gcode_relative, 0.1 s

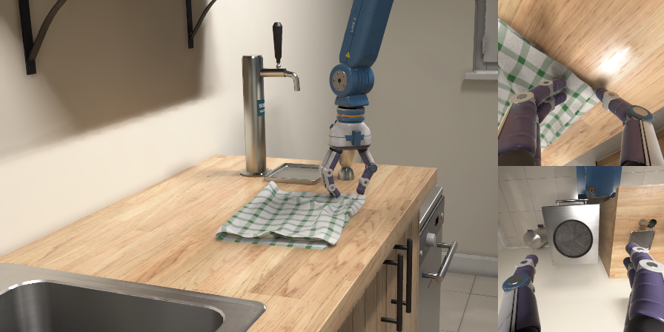R 533 -233 1334, 0 0 -100, 0 100 0, 126, tips 0 -75 146, 12 74 147, -12 74 147. L 484 308 935, 3 3 -100, -77 -64 -4, 43, tips 0 30 146, 12 -30 147, -12 -29 147. Camera 76 1709 1340, 40 -88 -23, -91 -41 -4

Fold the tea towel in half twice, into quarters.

T2 G91 G1 X-0.2 Y-0.5 Z1.1 A1.5 B-1.2 C0.4 S43.4
